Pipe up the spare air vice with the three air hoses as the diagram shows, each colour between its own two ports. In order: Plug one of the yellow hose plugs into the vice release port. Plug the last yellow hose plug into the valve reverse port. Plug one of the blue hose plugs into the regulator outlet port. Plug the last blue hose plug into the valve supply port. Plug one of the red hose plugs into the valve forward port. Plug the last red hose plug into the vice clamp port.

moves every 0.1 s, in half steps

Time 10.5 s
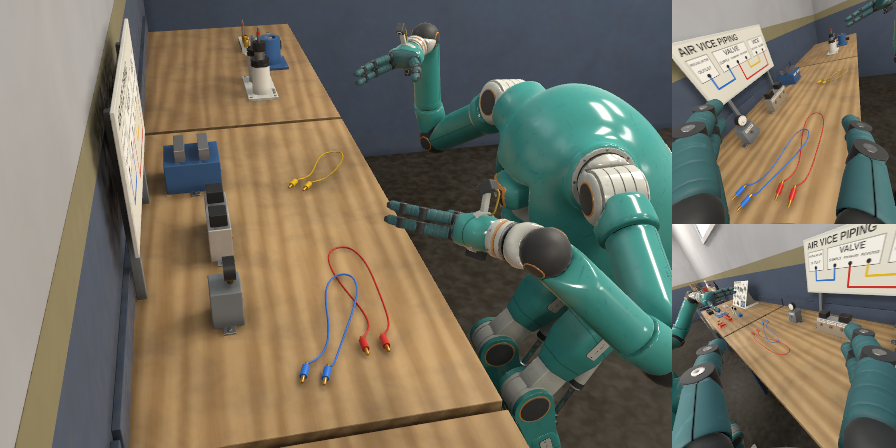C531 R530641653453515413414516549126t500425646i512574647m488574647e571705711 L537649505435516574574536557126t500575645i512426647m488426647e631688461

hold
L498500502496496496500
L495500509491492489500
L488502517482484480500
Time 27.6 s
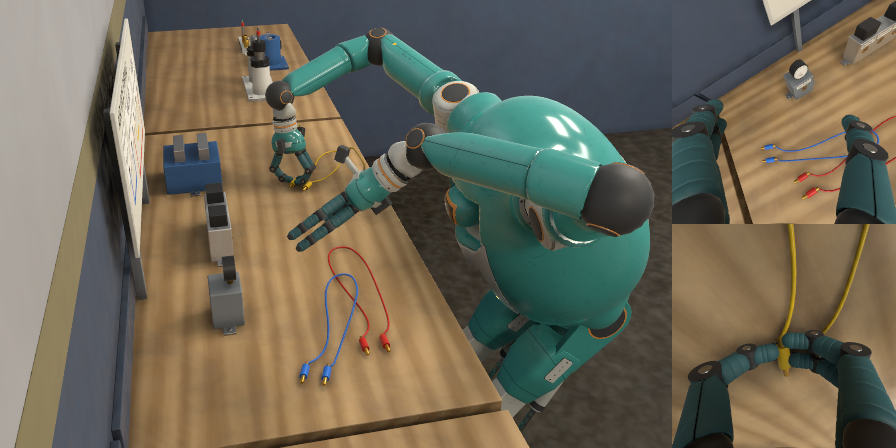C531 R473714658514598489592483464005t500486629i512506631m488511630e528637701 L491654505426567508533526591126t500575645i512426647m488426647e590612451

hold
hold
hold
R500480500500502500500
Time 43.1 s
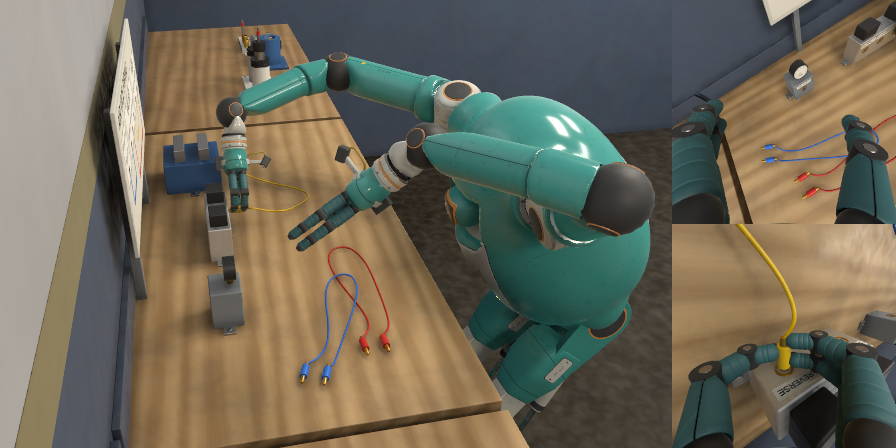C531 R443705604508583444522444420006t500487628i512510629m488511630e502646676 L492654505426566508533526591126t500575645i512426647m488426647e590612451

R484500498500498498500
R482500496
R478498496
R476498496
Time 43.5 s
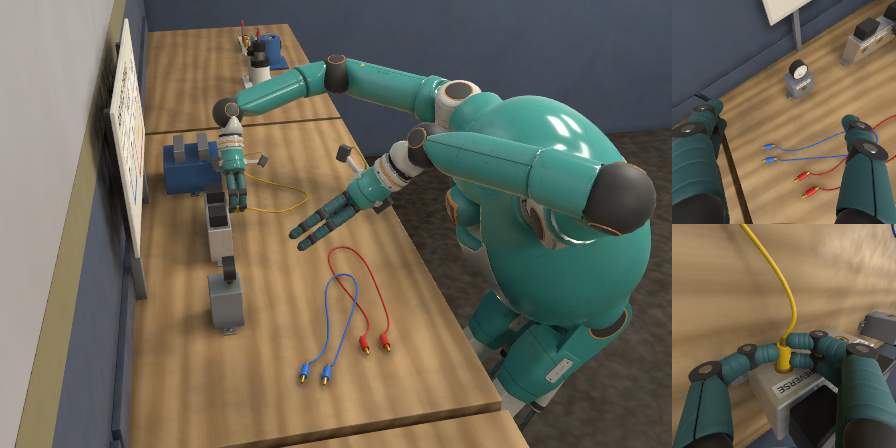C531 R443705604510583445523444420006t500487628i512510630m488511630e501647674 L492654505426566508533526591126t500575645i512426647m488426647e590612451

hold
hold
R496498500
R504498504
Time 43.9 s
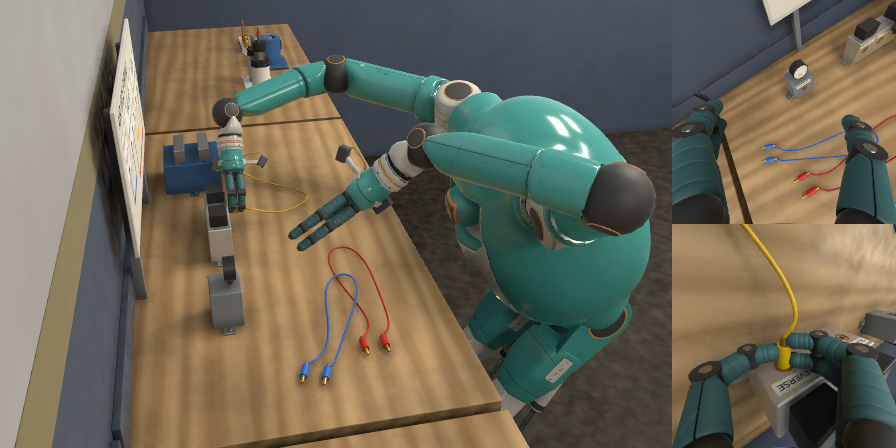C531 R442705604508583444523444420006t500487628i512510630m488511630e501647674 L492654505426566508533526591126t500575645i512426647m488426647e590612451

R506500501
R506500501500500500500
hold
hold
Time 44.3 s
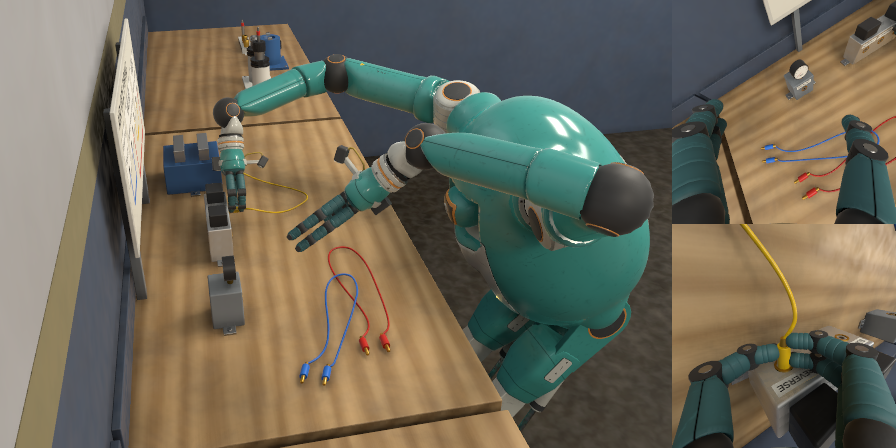C531 R442705604508583444523444420006t500487628i512510630m488511630e501646675 L491654505426567508533526591126t500575645i512426647m488426647e590612451

R502500502t500514492m500487493
R500500500t500509495i500494497m500492496
Rt500500499i500503500m500501499
Rt500493501i500509501m500507500
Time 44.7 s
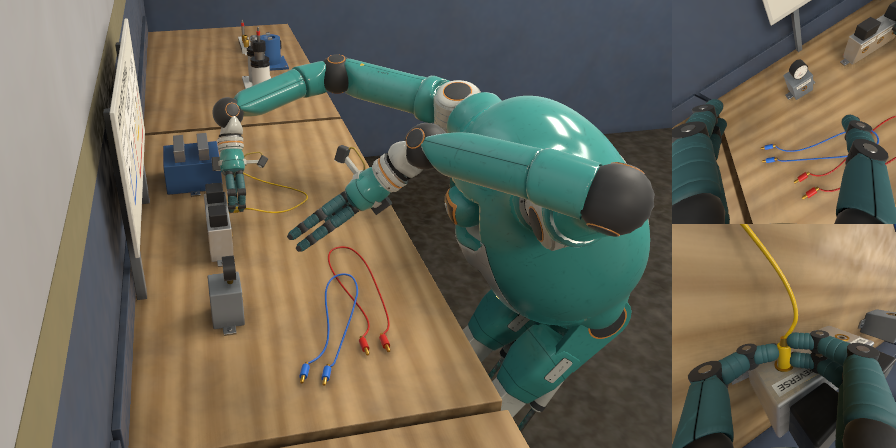C531 R442705604508583444522444420009t500486629i512511630m488513630e501647675 L491654505426567508533526591126t500575645i512426647m488426647e590612451

Rt500492502i500510501m500508500
Rt500492502i500509501m500507501
Rt500497500i500503500m500503500
R502496502
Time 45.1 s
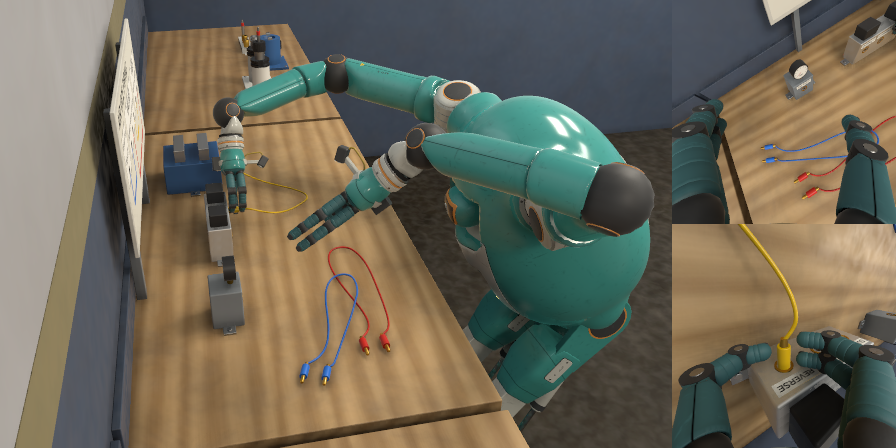C531 R442705604508583444523444420024t500479630i512520631m488520631e501647675 L491654505426567508533526591126t500575645i512426647m488426647e590612451

R507480511
R516462521503502506500
R534450523506506520500
R552444521511510535500e569440572
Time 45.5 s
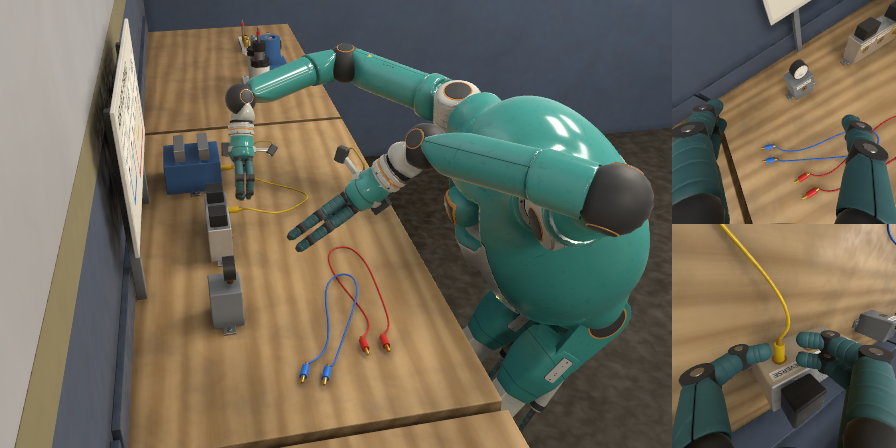C531 R447697608498585447525449418024t500479629i512520631m488520630e506642682 L491654505426567508533526591126t500575645i512426647m488426647e590612451

R560450516514514545500
R563464506515514551500
R574470497506512546500
R592460493493506531500
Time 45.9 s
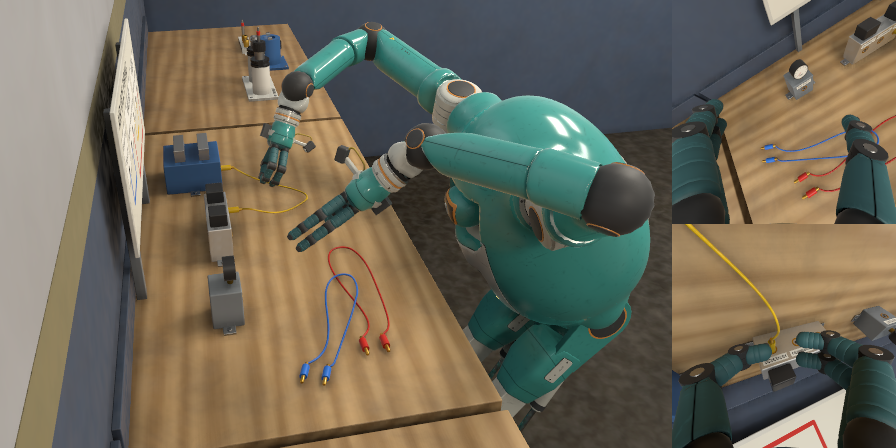C531 R461688609464582455531465412023t500479629i512520631m488520630e523632696 L491654505426567508533526591126t500575645i512426647m488426647e590612451

R602452496481500514500
R600452497478494496500
R588460496481490486500
R568468496487492485500
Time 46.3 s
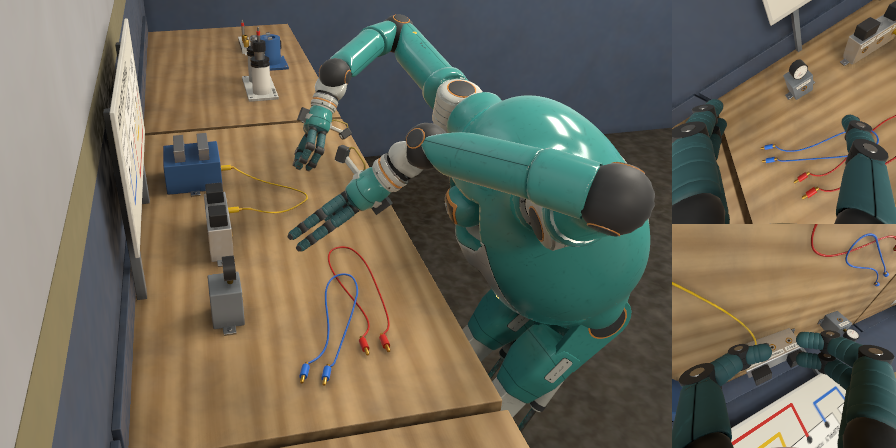C531 R481678609467575443534452419023t500479629i512520631m488520630e540630705 L491654505426566508533526591126t500575645i512426647m488426647e590612451

R544480498493494489500
R520492500
hold
hold
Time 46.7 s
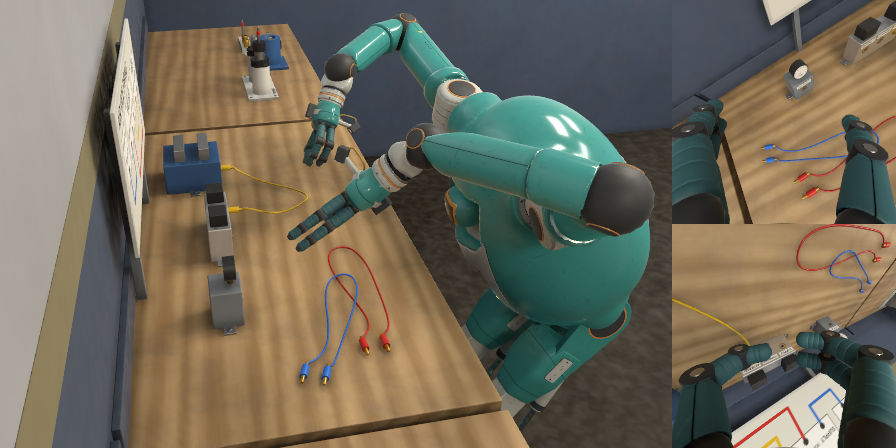C531 R486676608471575440533450420023t500479629i512520631m488520630e544630706 L491654505426567508533526591126t500575645i512426647m488426647e590612451

hold
B501501504
B506505515
R500500498 B512510532
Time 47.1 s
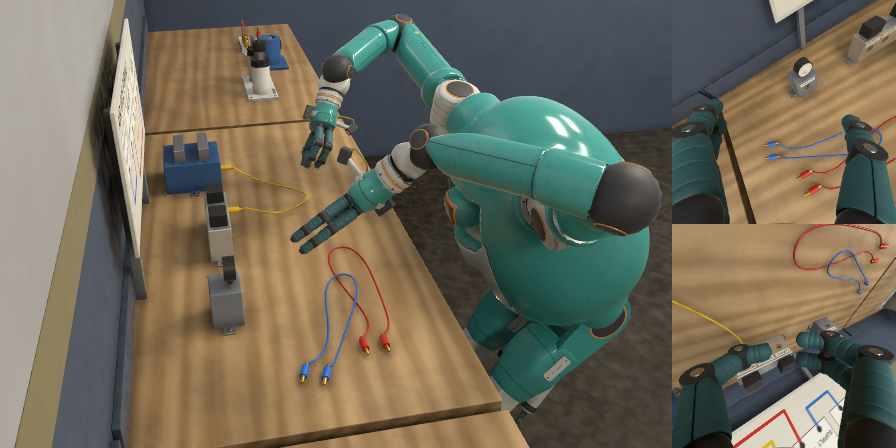C531 R484676604473575439536449421023t500479629i512520631m488520630e541630704 L493654501425566505530526592126t500575645i512426647m488426647e592612450

B518516548
B523520560
R498500496500500500500 B525521564
B523520562
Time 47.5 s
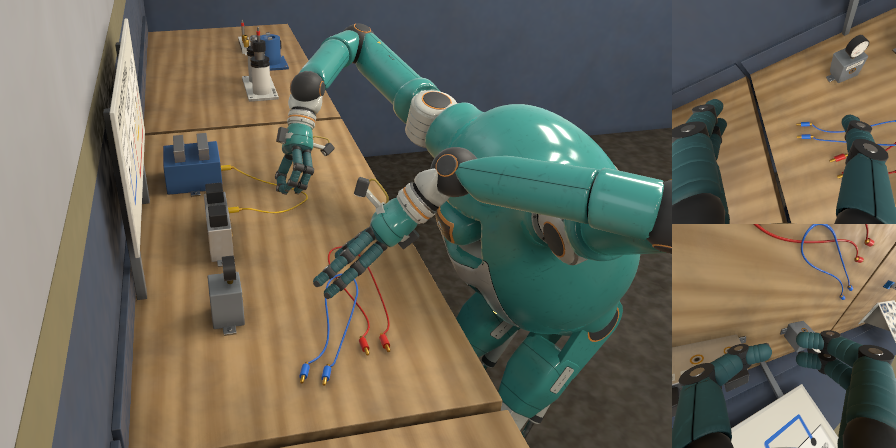C531 R473677571484575436549449429023t500479629i512520631m488520630e514630682 L501654471426567492514526596126t500575645i512426647m488426647e607612440

R500500502 B520517554
B515513541
B509508524
hold
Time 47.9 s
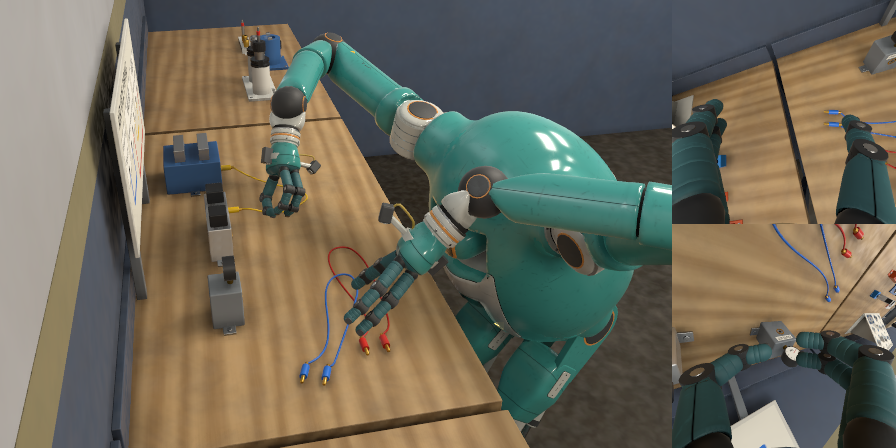C531 R471677551491575435556450434023t500479629i512520631m488520630e496630662 L508655454427567485503526597126t500575645i512426647m488426647e619612434

hold
hold
hold
hold
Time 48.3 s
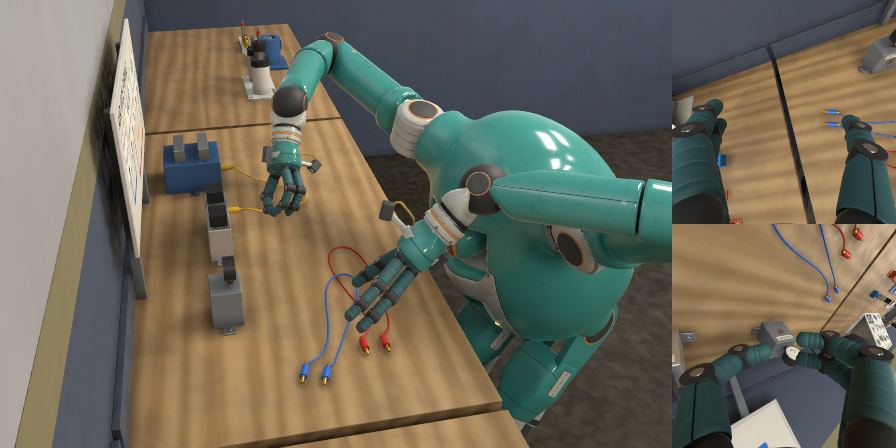C531 R471676552491575434556449434023t500479629i512520631m488520630e496630663 L508654456427567485504526596126t500575645i512426647m488426647e619612434

hold
hold
R506506481500494504500 L509488485496498496500
R514512457501486510500 L519474464491496493500
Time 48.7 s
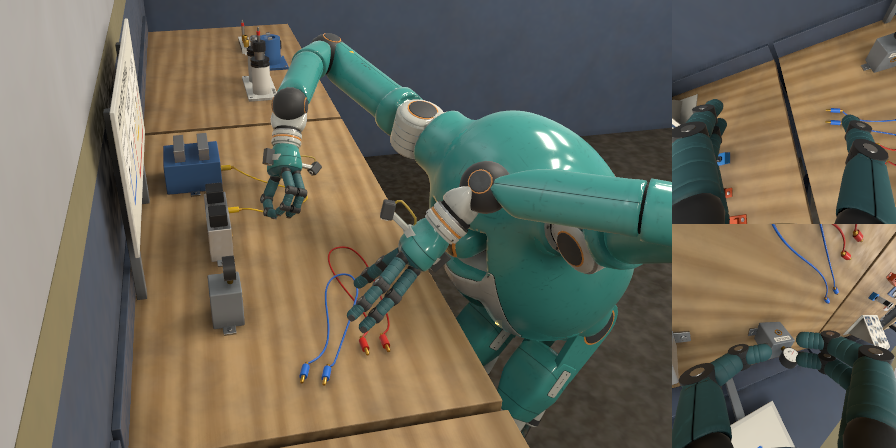C531 R472677549491575434559451436023t500479629i512520631m488520630e495630662 L510652453428567482503528596126t500575645i512426647m488426647e620612434

R521520428500478516500 L532460439487492489500
R527526407500472522500 L543448420483490486500
R532530397503470530500 L546442413475488488500
R532530397503474536500e421514389 L546442415467486495500
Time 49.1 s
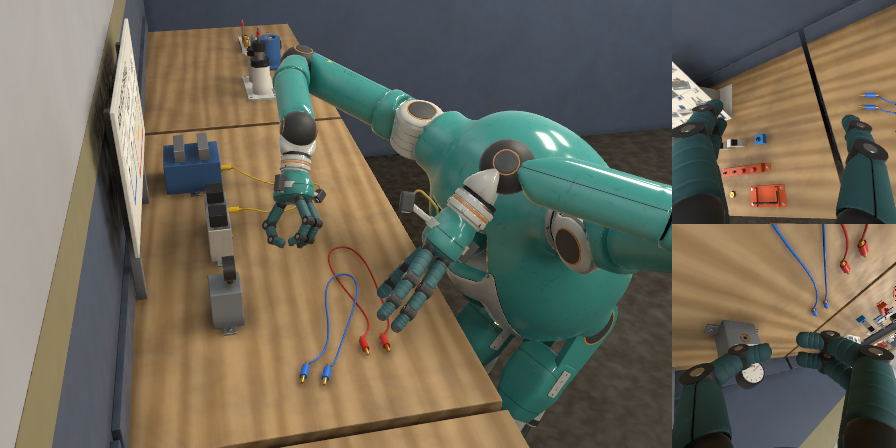C531 R478683529491574434579465450023t500479629i512520631m488520630e479632646 L519641436436569467499542591126t500575645i512426647m488426647e625617432

R534532396506478542500e428512370 L545446421458484500500
R534528396512480545500e438508349 L538456434454482502500
R531526397525478536500e456496329 L528466451458484504500
R527524401538478525500e481476323 L519476466468488505500
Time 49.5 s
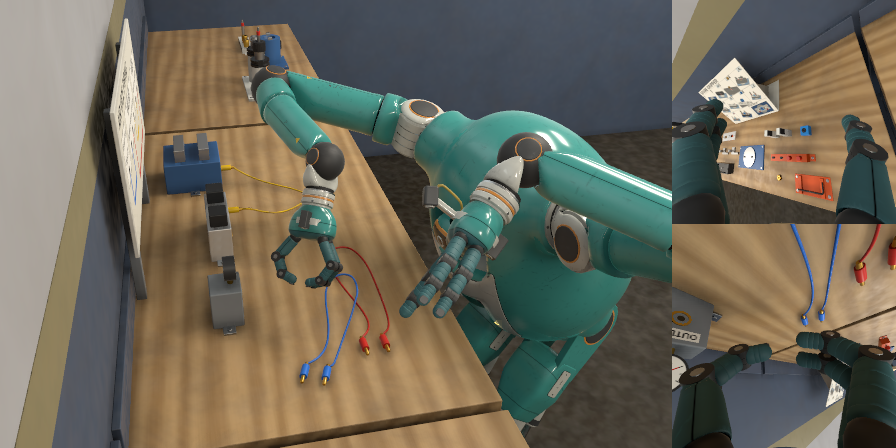C531 R485689507481579442592494462023t500479629i512520631m488520630e466633614 L526632423440554441488567573126t500575645i512426647m488426647e627623429

R524520411549480509500e504472329 L510488481482494504500
R521518426556482497500
R520516430557482487500
R520518430553482485500
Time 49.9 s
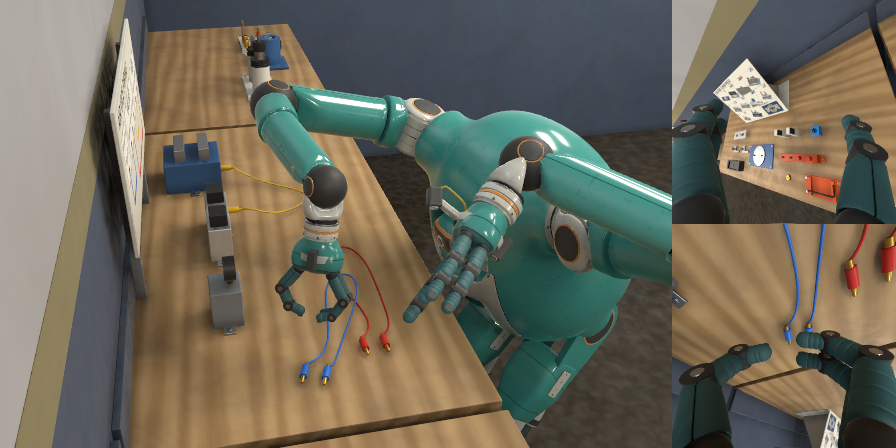C531 R489694491490597476597504475023t500479629i512520631m488520630e469629579 L527631421440550438486570570126t500575645i512426647m488426647e627624429

R521524426547482484500 L500500500
R521528422539484486500
R518528434523488492500
R515526450
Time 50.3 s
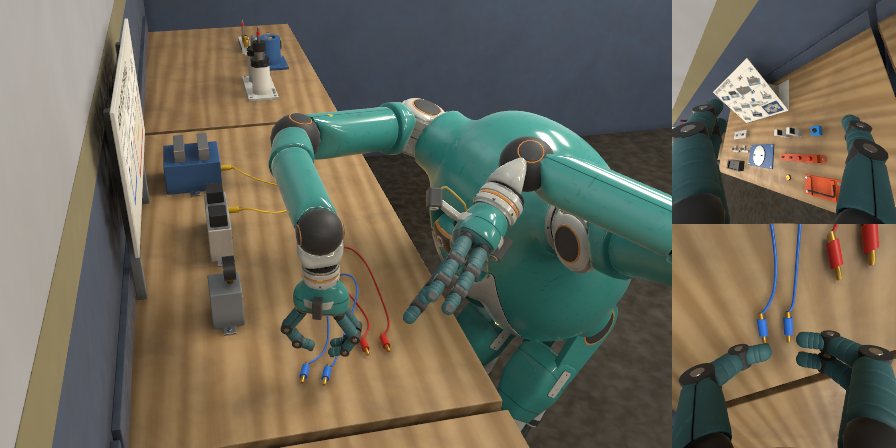C531 R494700477500600500599500487023t500479629i512520631m488520630e481636552 L527632421440550438486570570126t500575645i512426647m488426647e627624429

R506516473500498500500
hold
hold
hold
hold
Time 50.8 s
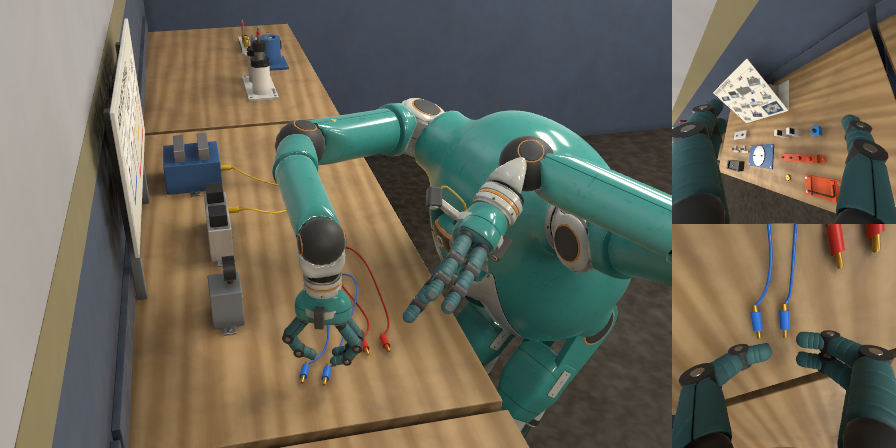C531 R495701475500600500599500487023t500479629i512520631m488520630e484638549 L527631421440550438486570570126t500575645i512426647m488426647e628624429

R503512510499500506500e495490511
R506526518497502512500
R506534524496502516500
R506538522495500514500
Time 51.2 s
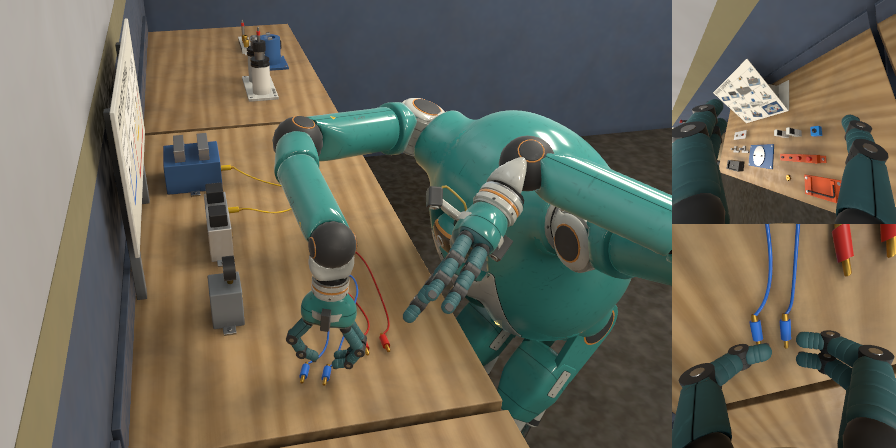C531 R495706478492600498599507486023t500479629i512520631m488520630e482636551 L527631421440550438486570570126t500575645i512426647m488426647e628624429

R503538516497500510500
R501536508
R500528504
R500520500500500500500
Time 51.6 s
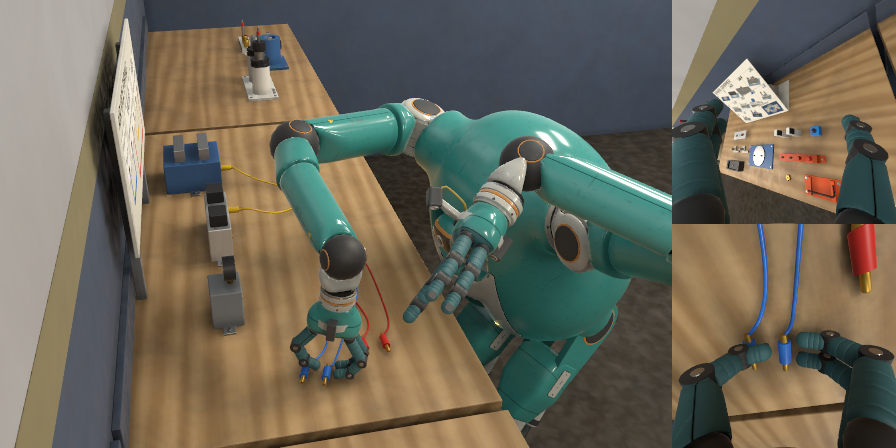C531 R496713480488599497598512486023t500479629i512520631m488520630e481639552 L527631421440550438486570570126t500575645i512426647m488426647e628624429

R500508500
R500508500
R498506500500500500500
Rt500500501
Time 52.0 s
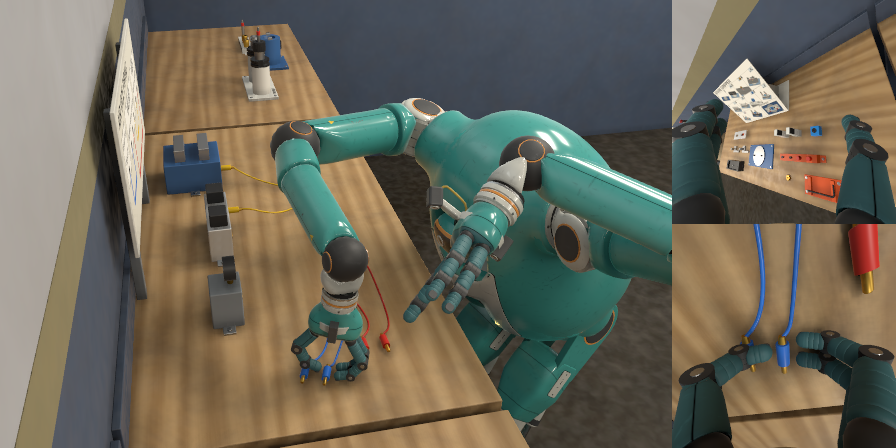C531 R496714480487599496598513486023t500480629i512520630m488520630e481639552 L527631421440550438486570570126t500575645i512426647m488426647e628624429

Rt500505501i500496500m500496500
Rt500506501i500495500m500495500
Ri500495500
Ri500495500m500495500
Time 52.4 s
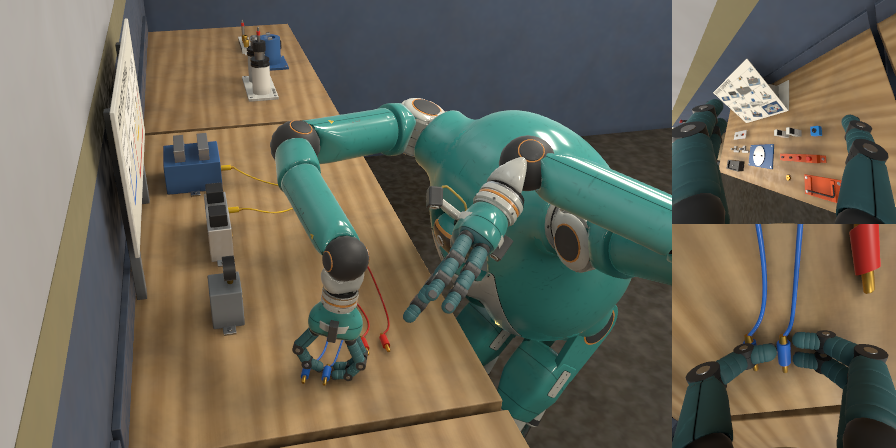C531 R496714480486599496598513486014t500484629i512516630m488516630e481639552 L527631421440550438486570570126t500575645i512426647m488426647e628624429

Rt500503500i500495500m500495500
Ri500495500m500495500
Rt500503500i500495500m500495500
Rt500498501i500495500m500501500
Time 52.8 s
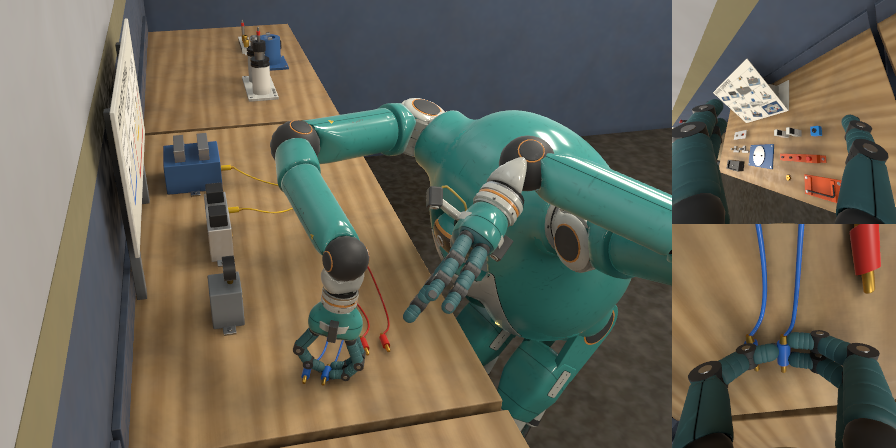C531 R496714480486599496598513486008t500486629i512511631m488511631e481639552 L527631421440550438486570570126t500575645i512426647m488426647e628624429

Rt500505498i500496498m500496498
Rt500507496i500495497m500494497
Rt500505498i500498498m500496498
hold
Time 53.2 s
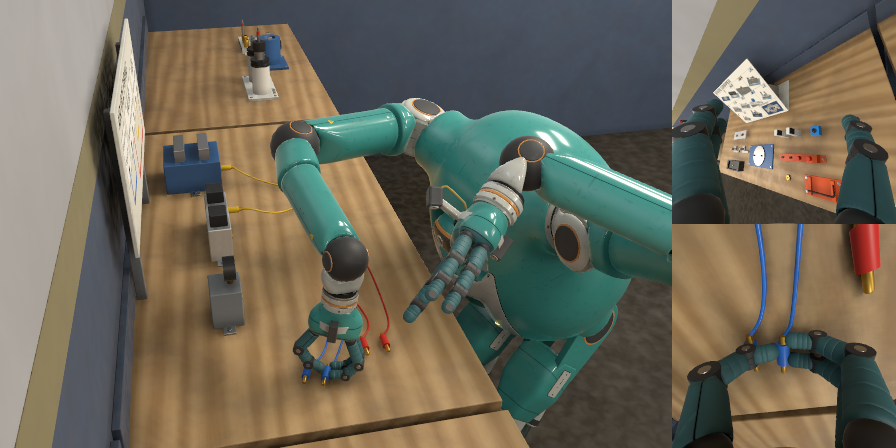C531 R496714480486599496598513486007t500486629i512509630m488511630e481639552 L527631421440550438486570570126t500575645i512426647m488426647e628624429

Rt500505498i500497498
Ri500496498m500495498
hold
Rt500507497m500494498
hold
Rt500508496i500495497m500493497
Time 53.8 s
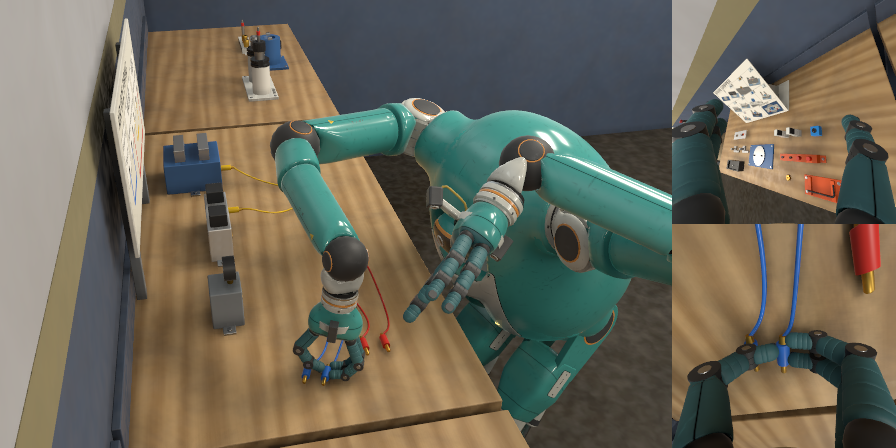C531 R496714480486599496598513486007t500486629i512509630m488511631e481639552 L527631421440550438486570570126t500575645i512426647m488426647e628624429

hold
Rt500509496i500494497
Rm500492496
R498504502502500504500t500506497i500497498m500495498
R498500502503500510500t500499499i500504499m500502499
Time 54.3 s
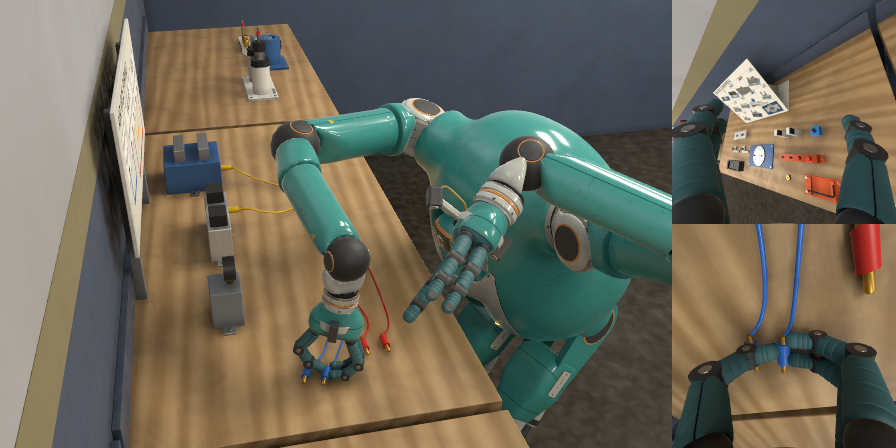C531 R496714480484599496598515486007t500486629i512509630m488511631e481639552 L527631421440550438486570570126t500575645i512426647m488426647e628624429

R498500502503502508500t500494501i500509500m500508500
R500502502t500492501i500510500m500509500
R500506500
R500508500t500497500m500503500
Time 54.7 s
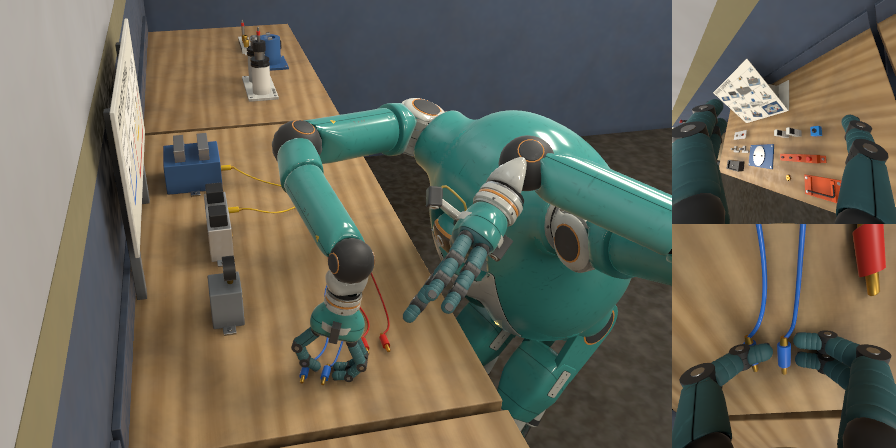C531 R495714481482598497597518485021t500480630i512517629m488519630e482638551 L527631421440550438486570570126t500575645i512426647m488426647e628624429

hold
R502508500i500503502
Rm500501501
Ri500504503
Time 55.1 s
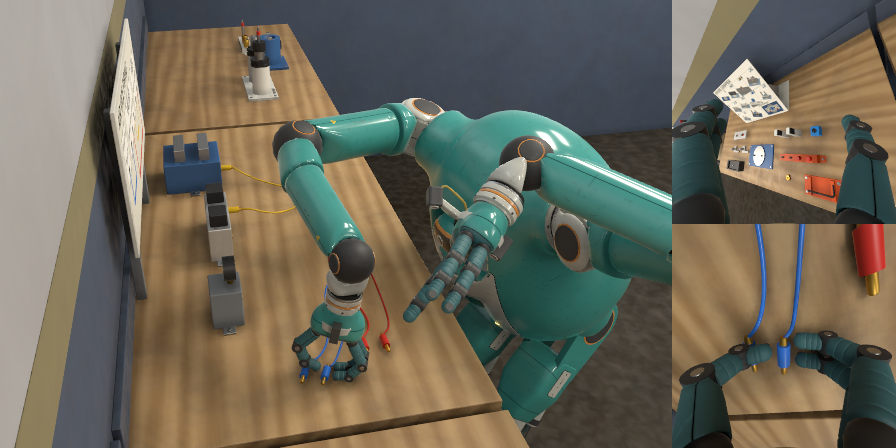C531 R496714481481598497597518485021t500480629i512517629m488519630e482638551 L527631421440550438486570570126t500575645i512426647m488426647e628624429

hold
Rt500504501i500500503m500498501
Rt500505501i500497502m500496501
Rt500505500i500497501m500495500
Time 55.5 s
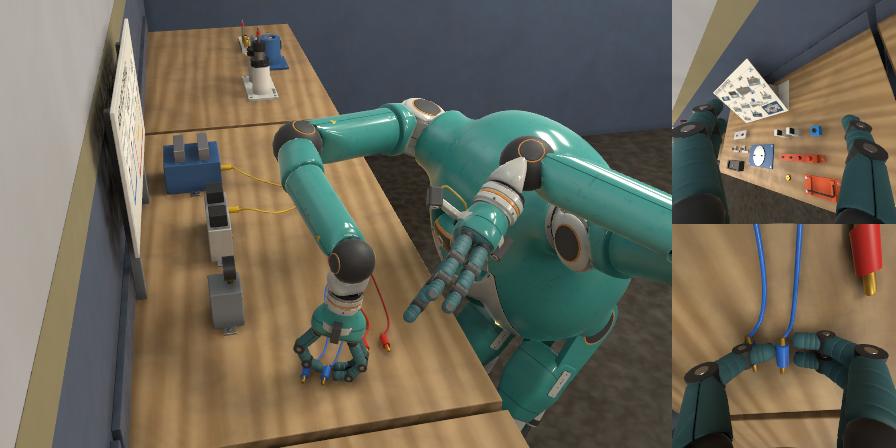C531 R496714480482598497597518485017t500482629i512516630m488517631e482638551 L527631421440550438486570570126t500575645i512426647m488426647e628624429

R498508500t500504500i500496501m500495500
Rt500504500i500496501m500495500
Ri500496501m500495500
Rt500499500i500495500m500498500
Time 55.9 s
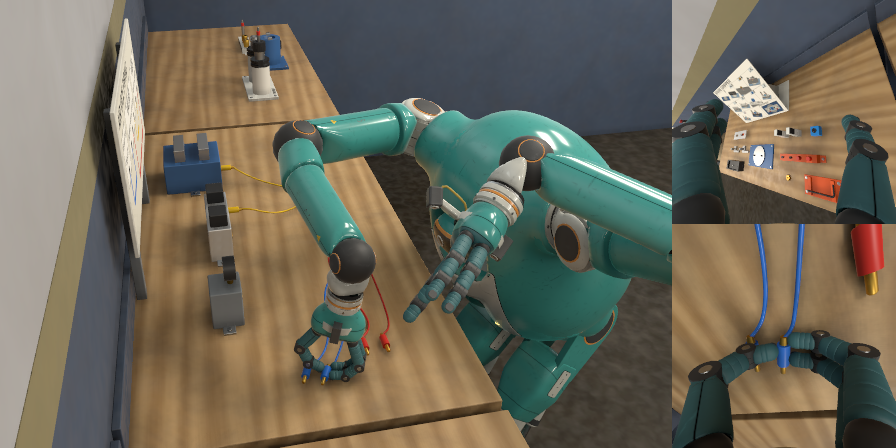C531 R496714480481598497597518485008t500486630i512511631m488512631e482638550 L527631421440550438486570570126t500575645i512426647m488426647e628624429

Ri500495500m500500499
Ri500495500
Rt500501500i500501500m500499500
Rt500507497i500497498m500495498
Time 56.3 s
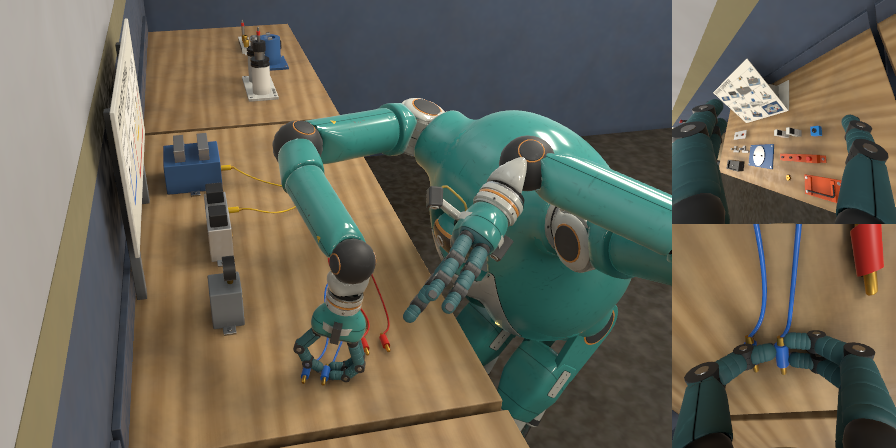C531 R496714480481598497597518485009t500483629i512508630m488512630e482638550 L527631421440550438486570570126t500575645i512426647m488426647e628624429

Rt500512494i500493496m500491496
Rt500516491i500489493m500488493
Ri500488493m500488493
hold
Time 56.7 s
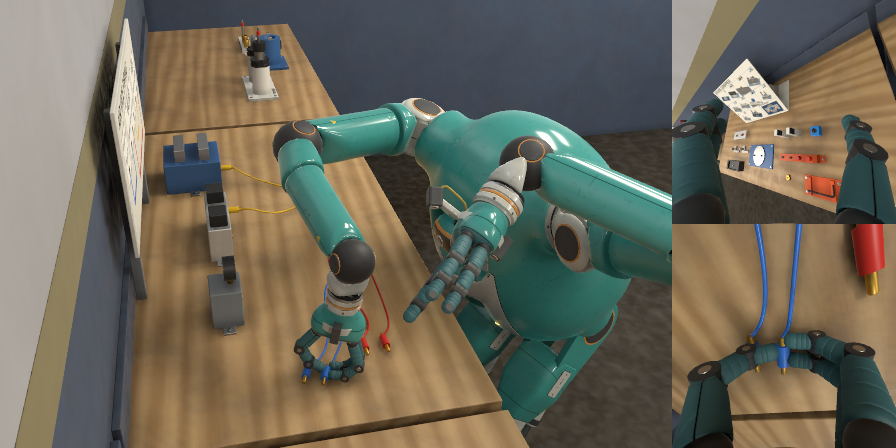C531 R496714480481598497597518485006t500486629i512508630m488510630e482638550 L527631421440550438486570570126t500575645i512426647m488426647e628624429

Rm500487493
Rt500515491
R500504500
R498484502
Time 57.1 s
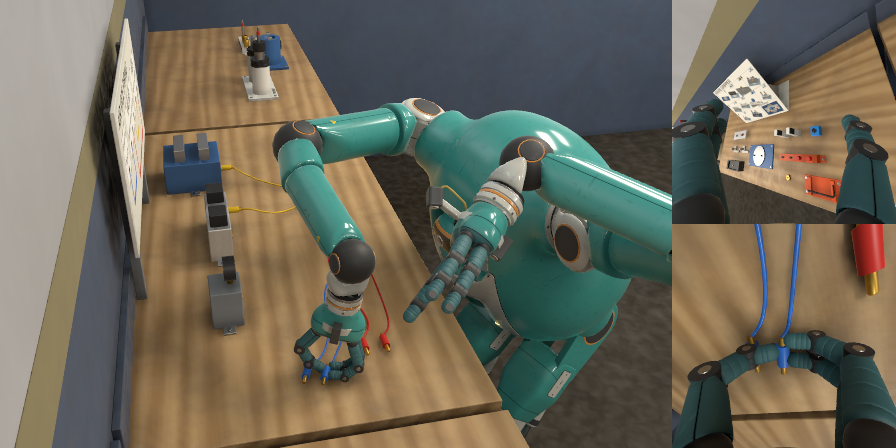C531 R496714481481598498597518485005t500487629i512508630m488510630e482638550 L527631421440550438486570570126t500575645i512426647m488426647e628624429

R498460504496504498500e495470514
R494436517478516500500
R487428533460526498500
R482442544449530495500
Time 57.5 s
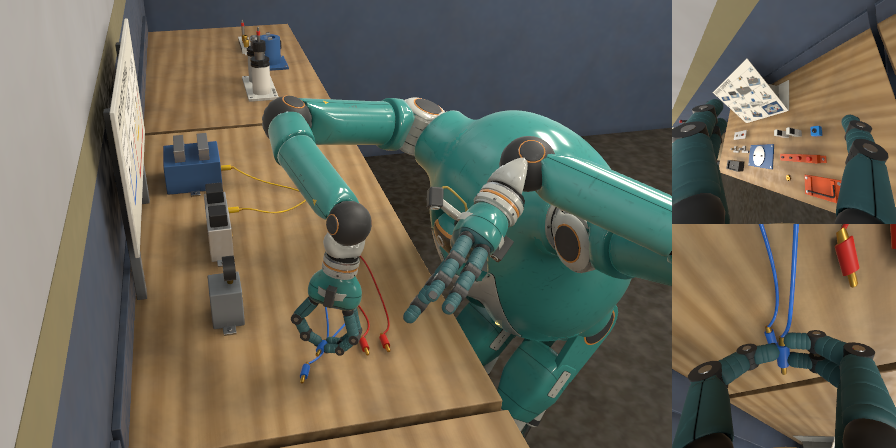C531 R494701485481596480594512469005t500487629i512508630m488511631e477630561 L527631421440550438486570570126t500575645i512426647m488426647e628624429

R482464546445530491500
R483480550447530487500
R481484554450534483500
R478490560458540478500
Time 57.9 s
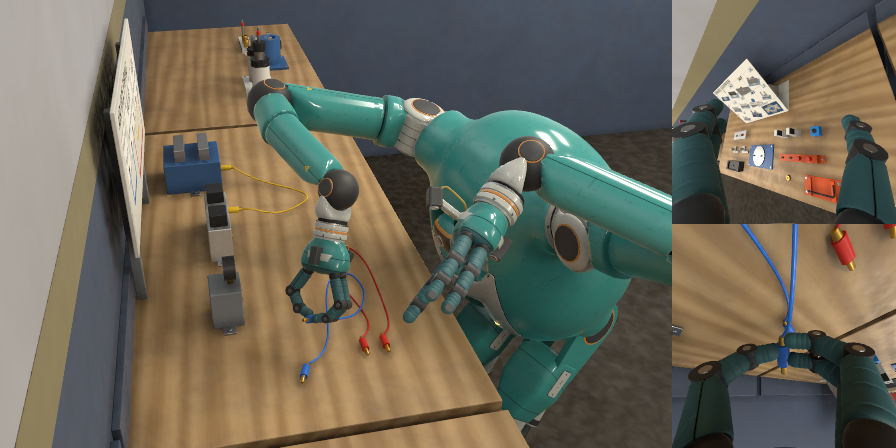C531 R489696495481584449584487447005t500487629i512508630m488511631e467631587 L527631421440550438486570570126t500575645i512426647m488426647e628624429

R474494567465544471500e485522614
R472502567476544462500
R470510567484542455500
R470518565489534449500
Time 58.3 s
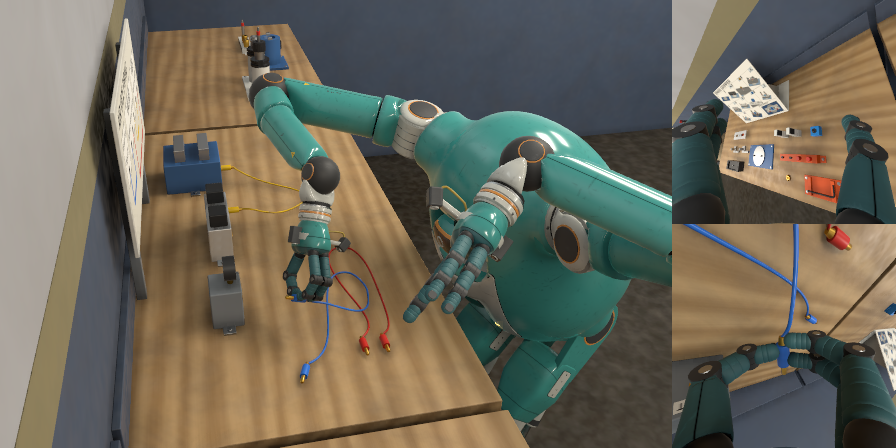C531 R483696510487579440555456429005t500487629i512508630m488511631e465636611 L527631421440550438486570570126t500575645i512426647m488426647e627624429

R468526561493528444500
R455528556495524446500
R443530552496520454500
R441528538497514470500
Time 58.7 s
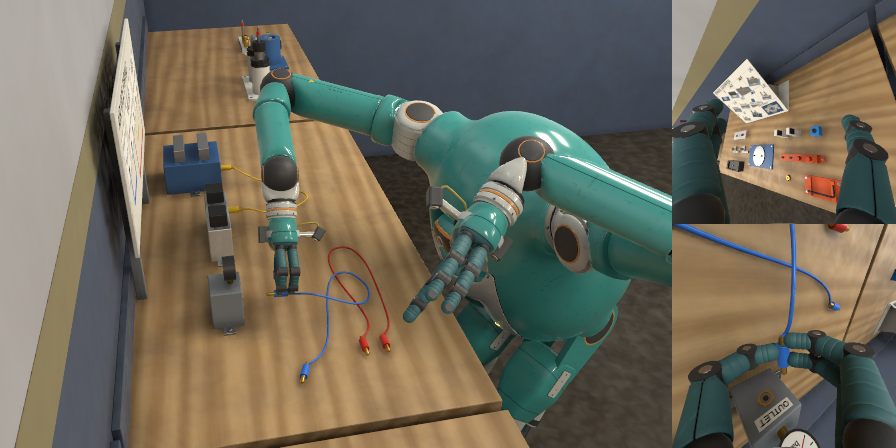C531 R473703522505578438523438425005t500487629i512508630m488511631e469640630 L527631421440550438486570570126t500575645i512426647m488426647e627624429

R450522523500508484500
R471512509
R490504503
hold
hold
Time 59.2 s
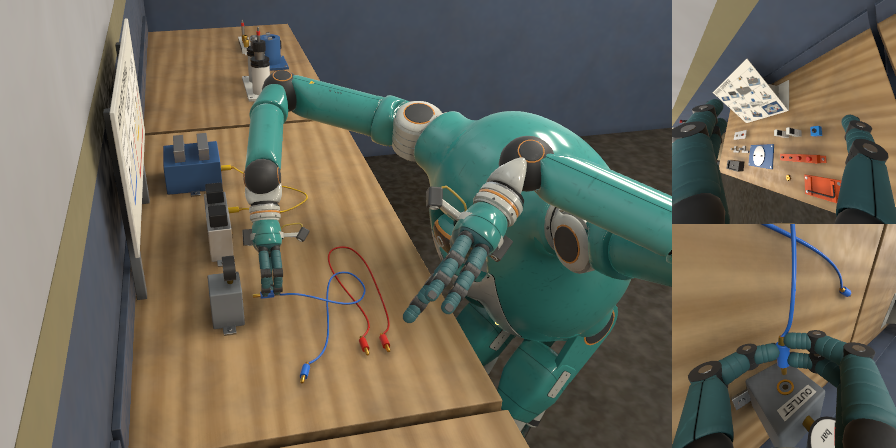C531 R468705524508578438518438424005t500487629i512508630m488511631e470642633 L527631421440550438486570570126t500575645i512426647m488426647e627624429

hold
R494498499
R486496497500500498500
R484496498500502496500
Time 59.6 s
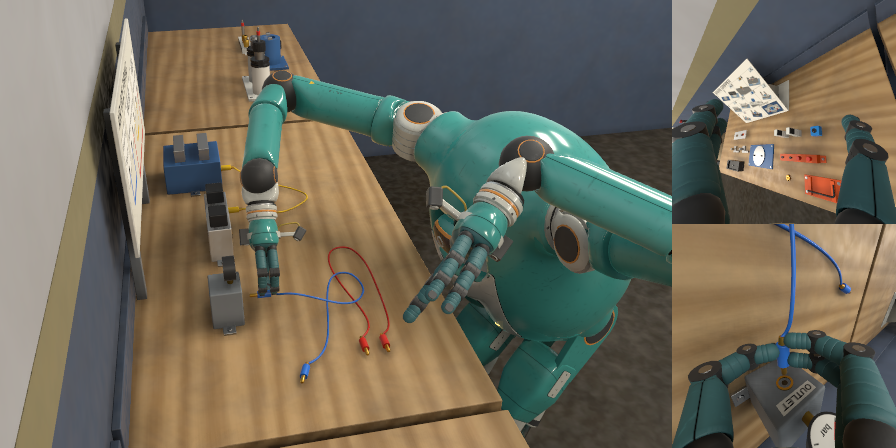C531 R467704523508578438518438424005t500487629i512508630m488511631e470642632 L527631421440550438486570570126t500575645i512426647m488426647e627624429

R484496498502502496500
R484496498e497496494
R486498497e498496496
R488500497e498498496
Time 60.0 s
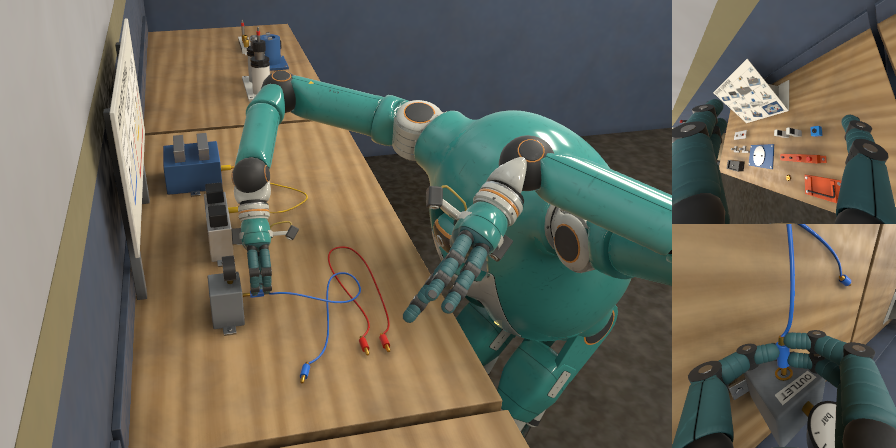C531 R463704523509578438516438423005t500487629i512508630m488511631e469642631 L527631421440550438486570570126t500575645i512426647m488426647e628624429

R490502497
R488500497
R488500499
R490498499
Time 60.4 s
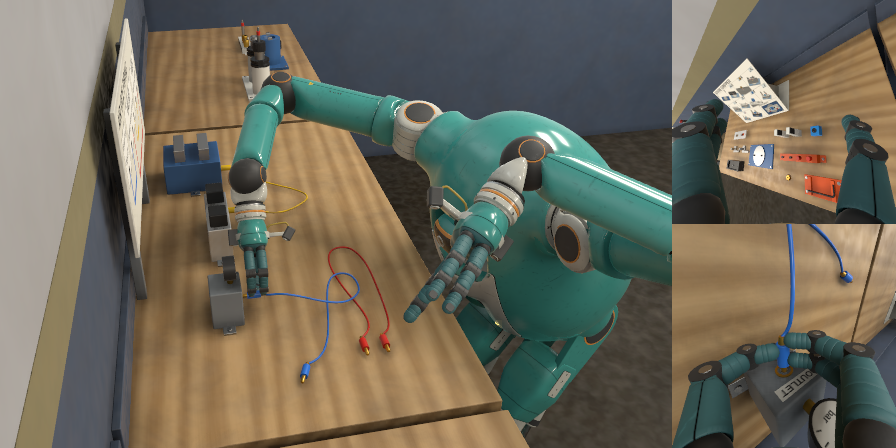C531 R462704522509578439516438423005t500487629i512508630m488511631e469643631 L527631421440550438486570570126t500575645i512426647m488426647e628624429

hold
hold
R488500499498500502500
R484500498499498506500
R482500498498498504500
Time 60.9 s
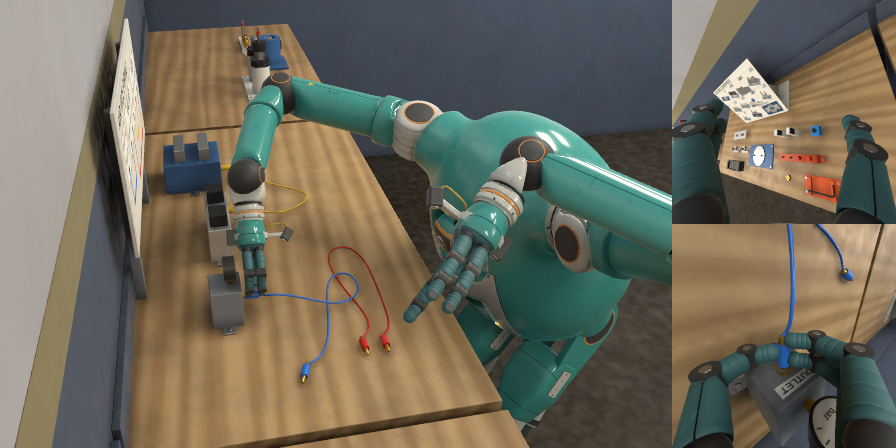C531 R461704522509578438518438424005t500487629i512508630m488510631e469643630 L527631421440550438486570570126t500575645i512426647m488426647e627624429

R480500498
R476498496
R474498496
R474498496
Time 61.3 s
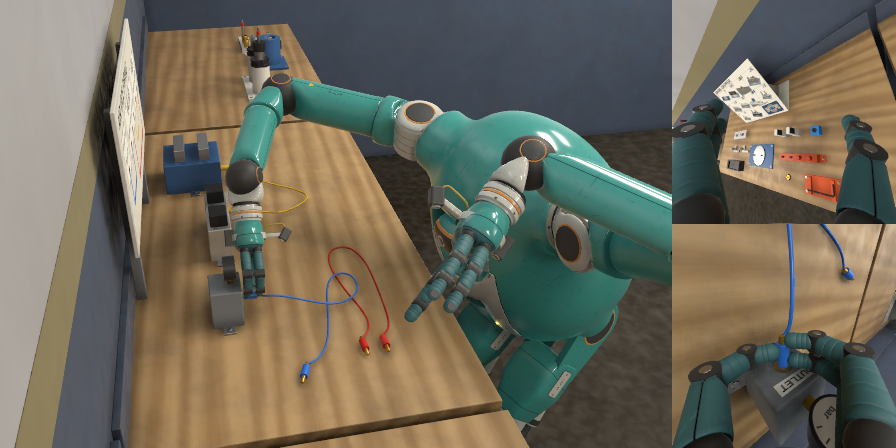C531 R459704522509578438519438424005t500487629i512508630m488510631e469643630 L528631421440550438486570570126t500575645i512426647m488426647e628624429

hold
R482500498
hold
R484500498
R494500501
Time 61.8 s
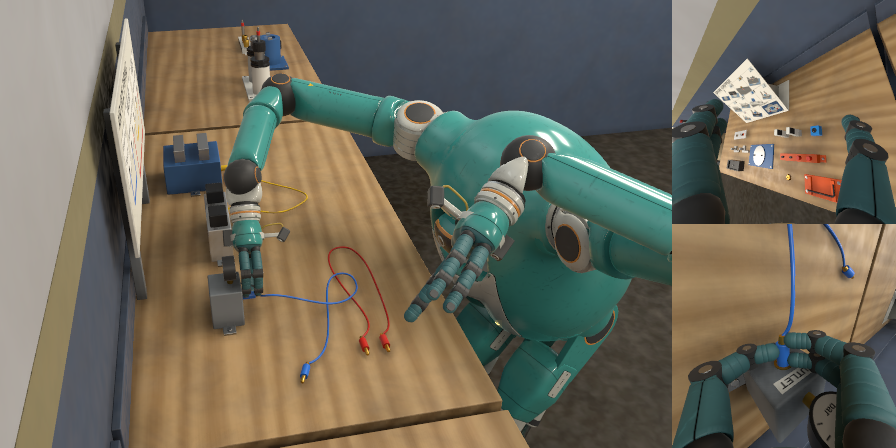C531 R459704522509578438519438424005t500487629i512508630m488510631e469643630 L528631421440550438486570570126t500575645i512426647m488426647e627624429

R504500502
R506500501
hold
R504500502
hold
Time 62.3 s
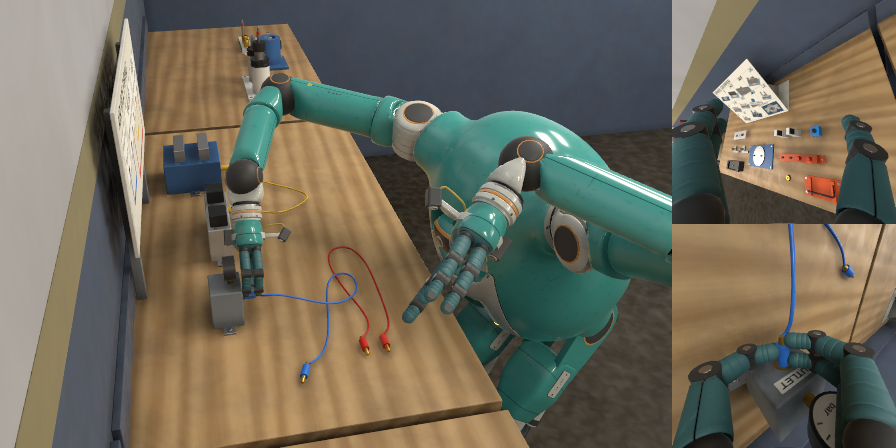C531 R459704522508578438519438424005t500487629i512508630m488510631e469643631 L527631421440550438486570570126t500575645i512426647m488426647e627624429

Ri500488493
Rt500510493i500493495m500492494
R502500500t500501498i500503499m500501498
Rt500494500i500511500m500508500
Rt500492501i500512501m500509501
Rt500492501m500508501
